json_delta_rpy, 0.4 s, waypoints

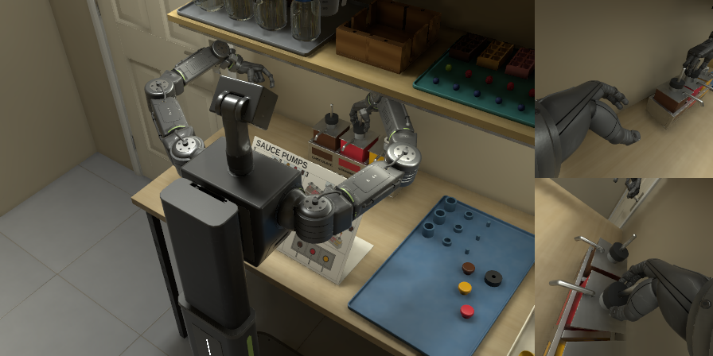R 626 -4 200, 0 -1 -100, 37 93 -1, 39, tips 12 13 104, 20 65 105, 5 64 105, -9 34 53, -17 33 47. L 581 359 243, -16 -62 -76, -97 26 0, 49, tips 13 -8 104, 20 -70 106, 5 -70 106, -8 -34 55, -18 -33 50. Base. Camera -767 -805 1391, 56 50 -66, 62 -78 -6

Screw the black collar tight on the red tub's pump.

{"right": {"position": {"x": -3.2, "y": 0.0, "z": -1.8}, "rotation": {"roll": 0.2, "pitch": 0.1, "yaw": -45.4}, "grip": 0.30, "thumb": {"thumb_x": 1.5, "thumb_y": 15.5, "thumb_z": -2.7}, "index": {"index_x": -1.1, "index_y": -8.4, "index_z": -1.1}, "middle": {"middle_x": 0.0, "middle_y": -8.4, "middle_z": -2.0}, "ring": {"ring_x": 0.1, "ring_y": -0.1, "ring_z": -3.2}, "little": {"little_x": 0.0, "little_y": 0.0, "little_z": -3.1}}, "left": {"position": {"x": -0.4, "y": -0.4, "z": 0.3}, "rotation": {"roll": 0.1, "pitch": 0.0, "yaw": 0.0}, "thumb": {"thumb_x": 0.3, "thumb_y": 0.7, "thumb_z": 0.0}, "index": {"index_x": 0.0, "index_y": 0.2, "index_z": 0.0}, "middle": {"middle_x": 0.0, "middle_y": -0.1, "middle_z": 0.0}, "little": {"little_x": 0.3, "little_y": 0.1, "little_z": -0.1}}, "base": {"forward": -0.1, "left": 0.0, "turn_left": 0.0}}
